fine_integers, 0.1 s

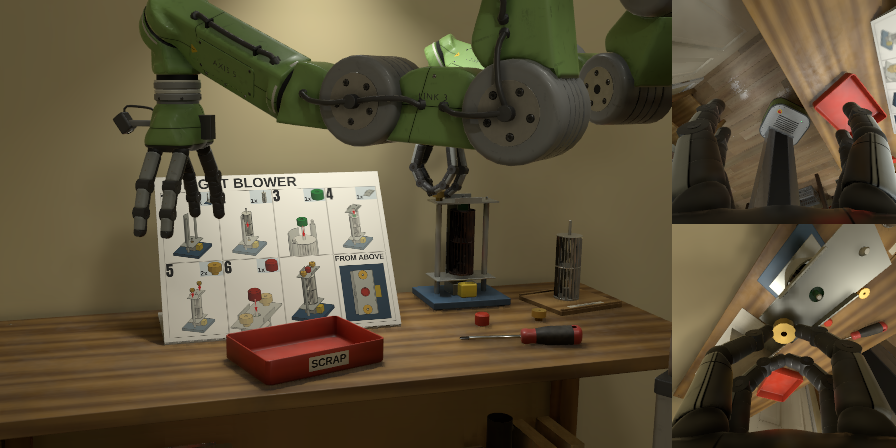R 590 -368 1079, -3 14 -99, -98 -22 0, 19, tips 19 -17 146, 18 18 146, -18 6 143, -18 -4 142. L 517 280 1113, 0 0 -100, 45 -89 0, 126, tips 18 74 147, 18 -74 147, -18 -74 147, -18 74 147. Base. Camera -372 916 1298, 68 -71 -18, -72 -69 0
58986,-36837,107912,-23717,19052,1742,1923,1858,-1714,14637,1842,1809,14646,-1842,592,14262,-1842,-384,14214,51659,27950,111290,30565,7197,-26,12610,1843,7400,14657,1842,-7407,14654,-1842,-7407,14654,-1842,7408,14653,0,0,0

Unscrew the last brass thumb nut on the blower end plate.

58208,-37261,107999,-28031,12571,2092,465,1835,1049,13195,1842,-2067,12377,-1842,-2008,12659,-1842,2172,12526,51628,27934,111308,30560,7200,-34,12610,1842,7401,14657,1842,-7407,14654,-1842,-7407,14654,-1842,7408,14653,0,-1,-1
